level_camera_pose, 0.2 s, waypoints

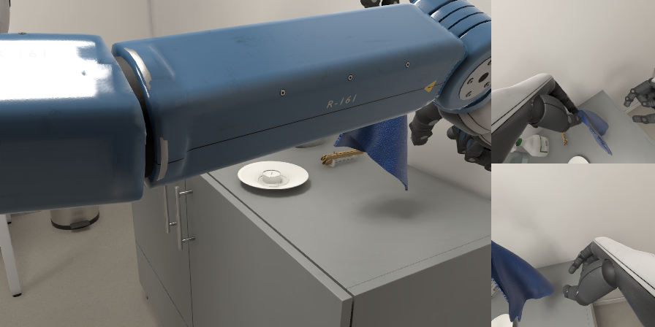R 276 209 631, -10 67 73, 99 0 13, 17, tips 21 39 177, 26 93 178, 4 62 106, -14 57 94, -30 56 85. L 218 56 796, 6 99 -12, -92 0 -39, 0, tips 22 -55 178, 24 -76 179, 9 -64 89, -14 -60 79, -31 -60 72. Camera 412, 0 37 93, 100 0 0
R569552408490567573599500513017t500500500i500500500m500500500r500500500l500500500 L555514449506599488408500461000t500500500i500500500m500500500r500500500l500500500

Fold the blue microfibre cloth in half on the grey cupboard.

R569552408490567573599500513018i500501500m498500500 Lt500481494i502517494l501500500
